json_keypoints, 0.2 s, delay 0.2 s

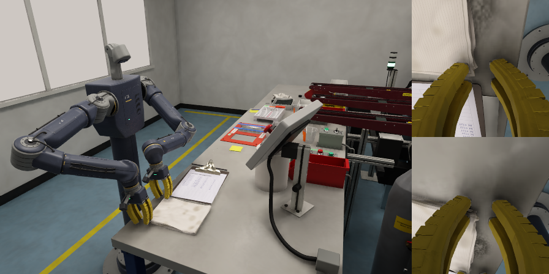R 403 -500 878, 20 0 -98, -98 3 -20, 28. L 408 -309 877, 19 -7 -98, -98 2 -19, 28. Camera 973 -1339 1661, -29 88 -38, 95 31 -3
{"right": {"points": [379.3, -499.1, 995.4, 426.6, -500.1, 882.6, 379.8, -498.9, 873.1]}, "left": {"points": [385.4, -300.4, 994.5, 384.3, -308.2, 872.5, 431.1, -309.1, 881.4]}}

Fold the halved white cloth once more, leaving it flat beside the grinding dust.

{"right": {"points": [365.5, -498.2, 999.7, 409.4, -499.1, 885.6, 364.2, -497.9, 877.5]}, "left": {"points": [372.8, -300.2, 998.6, 369.9, -307.1, 876.7, 415.0, -308.0, 884.2]}}
